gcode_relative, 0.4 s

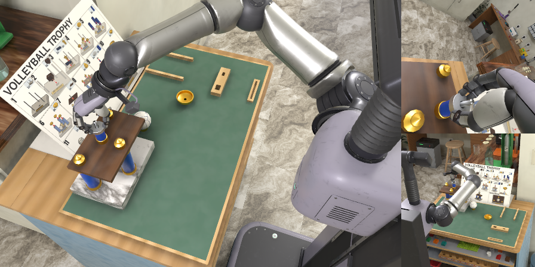R 594 22 224, 0 0 -100, 82 58 0, 22, tips 12 22 105, 20 55 106, 4 57 106, -9 36 47. Base. Camera 207 372 866, 19 -53 -83, -94 -33 -1

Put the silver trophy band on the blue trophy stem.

G91 G1 X0.0 Y0.0 Z0.0 A0.0 B0.0 C0.0 S45.6
M100 (thumb) -0.2 -14.8 0.2
M100 (index) 0.2 16.0 0.1
M100 (middle) 0.0 14.8 -0.8
M100 (ring) 0.0 -1.1 4.0
